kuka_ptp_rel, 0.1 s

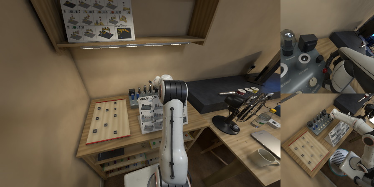R joints 19 36 84 -53 49 64, 711 -304 882, 0 3 -100, 37 -93 -3, 5, tips 21 46 155, 31 82 158, 9 63 89, -15 60 80, -31 59 72. Torso joints 465. Base. Camera 26 132 1545, 77 -21 -61, -27 -96 0

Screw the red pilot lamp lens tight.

PTP_REL {A1 -0.14, A2 0.08, A3 -0.09, A4 -0.46, A5 0.49, A6 0.98}
GRIP(0.0)
